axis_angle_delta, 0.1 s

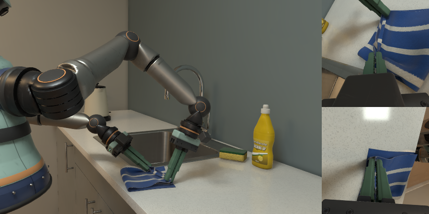R 295 -434 933, -26 32 -91, -58 70 41, 3. L 367 -336 931, -3 -83 -56, -84 32 -44, 3. Camera -531 -649 1260, 95 28 -13, 29 -96 2

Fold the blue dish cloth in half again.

right position: -0.2 -0.2 -0.6; gripper: 0.0
left position: 0.0 0.0 -0.3; rotation: 0.98 -0.16 -0.08 0.4; gripper: 0.5
